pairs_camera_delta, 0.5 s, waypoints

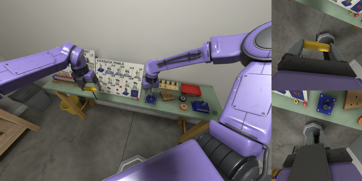R 86 19 623, 0 65 76, 98 -16 14, 22. L -257 -11 539, -1 65 76, 100 7 -5, 83. Base. Camera 691, 0 -65 -76

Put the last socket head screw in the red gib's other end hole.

R: position x=-3 y=-1 z=+2 rotation rx=-0.2 ry=+0.1 rz=-0.1 | L: position x=-4 y=-1 z=+2 rotation rx=-0.1 ry=+0.1 rz=-0.1 grip=-10 | base forward=-22 left=+0 turn_left=-1.8
